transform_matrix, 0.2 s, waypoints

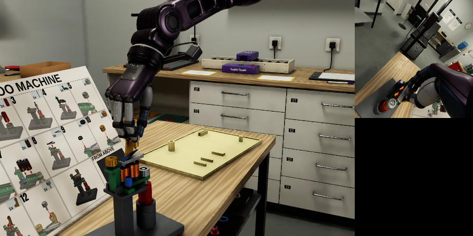R 597 33 197, 0 -1 -100, 55 83 -1, 9, tips 13 29 103, 20 50 104, 6 51 104, -8 34 50, -18 33 45. Base. Camera 551 677 402, -4 -96 -27, -100 4 0
matrix: -0.832 0.554 0.001 0.597 0.554 0.832 -0.009 0.033 -0.005 -0.007 -1.000 0.197; gripper: 0.009; thumb: 0.013 0.029 0.103; index: 0.020 0.050 0.104; middle: 0.006 0.051 0.104; ring: -0.008 0.034 0.050; little: -0.018 0.033 0.045
base: 0.000 0.000 0.000

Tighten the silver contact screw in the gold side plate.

matrix: -0.607 0.795 -0.003 0.595 0.795 0.607 -0.008 0.034 -0.004 -0.007 -1.000 0.196; gripper: 0.000; thumb: 0.013 0.038 0.101; index: 0.019 0.048 0.104; middle: 0.005 0.047 0.102; ring: -0.009 0.034 0.048; little: -0.017 0.034 0.045
